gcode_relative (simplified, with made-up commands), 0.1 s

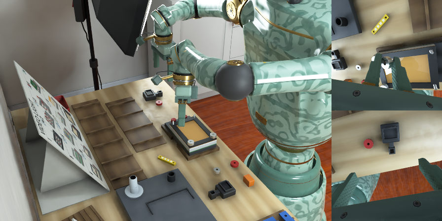R 347 -366 118, 1 0 -100, 2 -100 0, 110. L 423 -58 111, 17 27 -95, -42 -85 -32, 19. Base. Camera 869 811 825, -34 -75 -57, -91 42 -1

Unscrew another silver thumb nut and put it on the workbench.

T2 G91 G1 X1.7 Y22.4 Z0.2 A0.3 B-0.5 C-5.8 S15.9
